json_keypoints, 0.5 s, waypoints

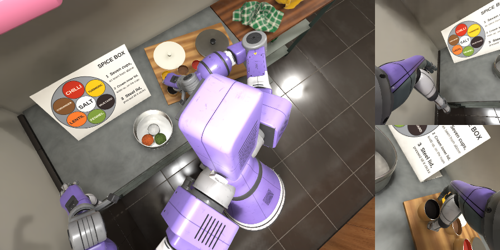R 442 -241 68, 1 -20 -98, 100 6 0, 47, tips 15 4 124, 15 89 125, 6 43 74, -10 40 66. L 391 317 325, 0 0 -100, -100 0 0, 96, tips 15 12 123, 21 -106 124, 4 -106 125, -13 -107 122. Base. Camera 180 131 1060, 9 -24 -97, -84 -54 5
{"right": {"points": [440.6, -216.2, 185.6, 408.6, -242.8, 68.3, 475.0, -238.7, 68.1], "thumb": [15.2, 4.5, 124.3], "index": [14.8, 88.7, 125.1], "middle": [6.1, 43.4, 74.2], "ring": [-10.2, 40.3, 66.2]}, "left": {"points": [391.1, 317.1, 445.1, 333.1, 317.1, 325.1, 449.1, 317.1, 325.1], "thumb": [15.0, 12.0, 123.1], "index": [21.1, -105.7, 124.2], "middle": [4.0, -106.2, 125.3], "ring": [-12.6, -106.9, 121.5]}, "base": [0.0, 0.0, 0.000]}

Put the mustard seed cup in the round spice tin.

{"right": {"points": [440.8, -216.3, 167.9, 408.9, -242.8, 50.5, 475.1, -238.7, 50.3], "thumb": [15.3, 4.1, 124.3], "index": [15.6, 89.1, 125.1], "middle": [6.1, 43.4, 73.6], "ring": [-10.2, 40.3, 66.3]}, "left": {"points": [391.0, 317.0, 445.1, 333.1, 317.0, 325.1, 449.1, 317.0, 325.1]}}
